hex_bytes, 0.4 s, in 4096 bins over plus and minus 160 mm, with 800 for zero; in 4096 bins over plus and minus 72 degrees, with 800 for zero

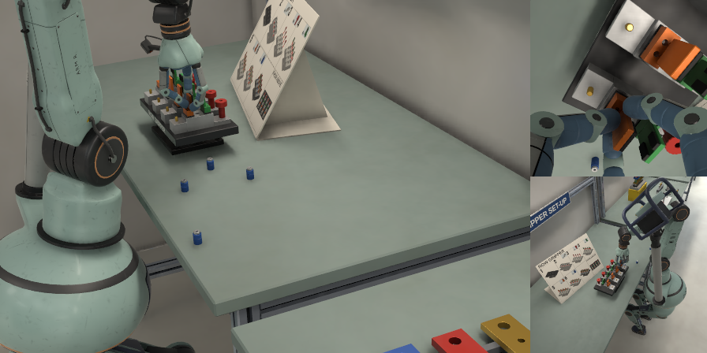R -195 605 1639, 6 100 5, 90 -7 42, 11, tips 0 -7 141, 16 3 145, -17 3 145. Base. Camera 724, -3 43 90, 100 6 0

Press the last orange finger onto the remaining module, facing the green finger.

80180680C800800800E448007BF8119238558886E984E87E800800800
